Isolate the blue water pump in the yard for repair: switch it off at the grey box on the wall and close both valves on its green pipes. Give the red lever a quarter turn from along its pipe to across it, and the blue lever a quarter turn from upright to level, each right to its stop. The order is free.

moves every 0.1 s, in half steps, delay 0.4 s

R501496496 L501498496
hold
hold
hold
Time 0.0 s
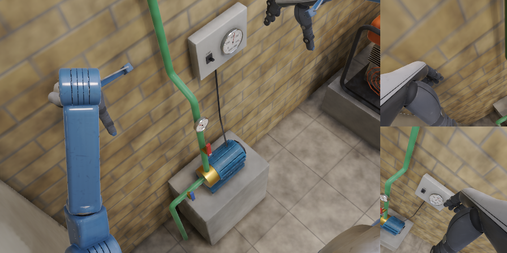C558 R549711461500600500435500576136t521485675i530648677m506649678r482650673l460647646e665649381 L407706394500600500566500424136t521515675i530352677m506351678r482350673l460353646e412727297

hold
hold
hold
hold
hold
R501498496
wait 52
Rt515510503i501507497m500503500
Rt560546498i502521491m500515497r499508498l499502499
Rt584588476i505539477m500543487r498517494l495509494
Rt563618446i507544467m501558473r495540479l489519485
Rt499618433m501541478r494544472l487520483
Rt471578453i503516484m501520485r496527482l488522478
Rt480530481i501507492m500510490r498514488l494509490
Rt491505500i501504495m500501499r499505495
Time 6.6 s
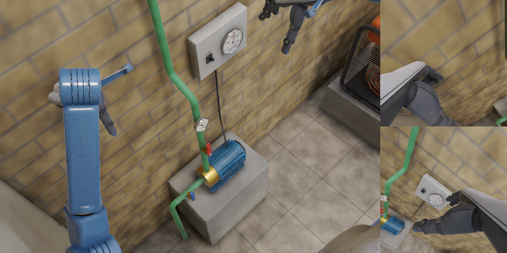C558 R549711461500600500435500576098t609569653i535684657m506693665r480671665l455654641e665649381 L407706394500600500566500424136t521515675i530352677m506351678r482350673l460353646e412727297

Rt495491513i503491507m500445529r501477516l500494506
Rt485483520i504474519m500368514r506401526l505455524
Rt474475521i504474518m501353449r510357477l518398506
Rt469477515i502478512m502407418r509386426l522391455
Rt477486506m501475434r505454418l512435429
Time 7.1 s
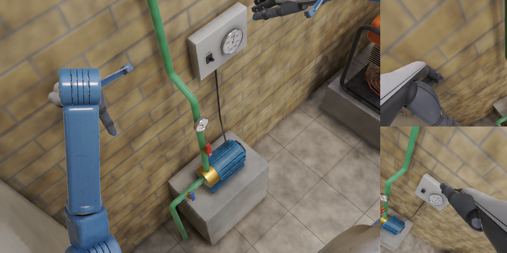C558 R549711461500600500435500576035t583641613i538693649m506701660r476697647l445670627e665649381 L407706394500600500566500424136t521515675i530352677m506351678r482350673l460353646e412727297

Rt489494501i500497501m500500476r501496457l508484451
Rt499497500i500499500m500501492l505501486
Rt501497500i500502498m500500497l502501495
R500502494503500501500t500498500i501504497
R497514484506498506500t500499499i501506497
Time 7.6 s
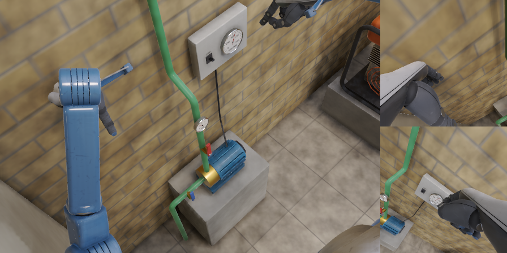C558 R549711461500600500435500576000t546613634i540654675m508557593r486553585l468552582e665649381 L407706394500600500566500424136t521515675i530352677m506351678r482350673l460353646e412727297

R492534475513496514500t499500499
R482558472520494523500
R467578478526492527500
R449592488527490529500
R442588499526490527500
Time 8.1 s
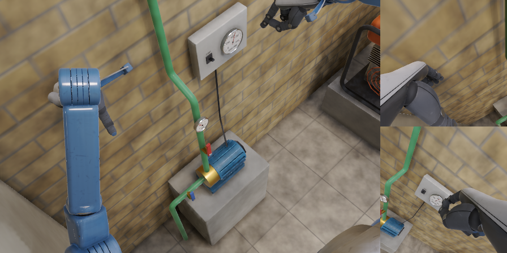C558 R547714460496600504434494575000t547611634i540651676m508557591r486553584l469553578e669654380 L406706394500600500566500424136t521515675i530352677m506351678r482350673l460353646e412727297

R454564501519494519500e501596527
R469538502513496513500e494560519
R479522501510498509500e493540515
R484524501507498508500e493540515
R484522501508498510500e490536514
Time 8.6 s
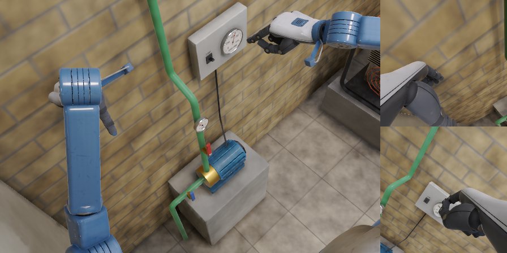C558 R534734460473593524433464565000t546611634i540651676m508557591r486553584l469553578e676682384 L406706395500600499566500424136t521515675i530352677m506351678r482350673l460353646e412727297

R484528503508498510500
R483526506508498510500 L499500498
R484524508509498507500
R481524507509498507500
R479526505510498509500
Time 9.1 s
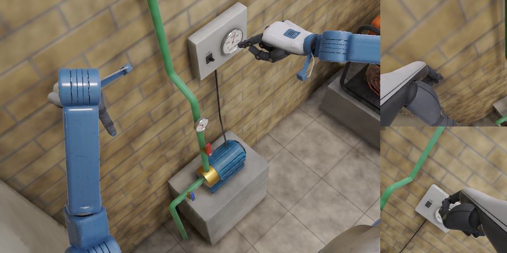C558 R529740461467590528435456562000t546611634i540651676m508557591r486553584l469553578e674691387 L407706394500600500566500424136t521515675i530352677m506351678r482350673l460353646e412727298

R479526505508498510500e474480522
R479526505508498510500
R477524508510496509500 L501496497
R475528508510496509500
R474526511510498509500e466494529
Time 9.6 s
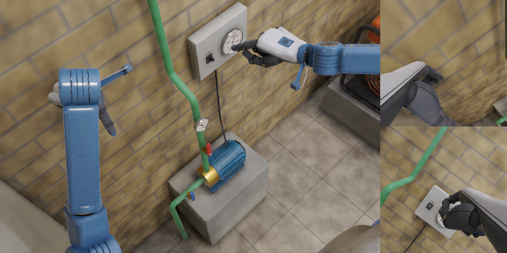C558 R522748465460585534437447557000t546611634i540651676m508557591r486553584l469553578e671690391 L406706394500600500566500425136t521515675i530352677m506351678r482350673l460353646e412727297

R474524511508498510500 L501498496
R472522512510498509500e462498530
R474526511510498509500e461502528
R467530514511496513500e445502538
R458540519513496514500e433504544
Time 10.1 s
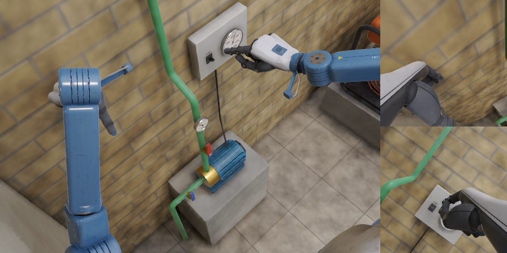C558 R516754468453580538440440552000t546611634i540651676m508557591r486553584l469553578e664689396 L407705395500600500566500424136t521515675i530352677m506351678r482350673l460353646e412727297

R454540520514496516500e420498551
R460544514513496513500
R474516511510496511500
hold
hold
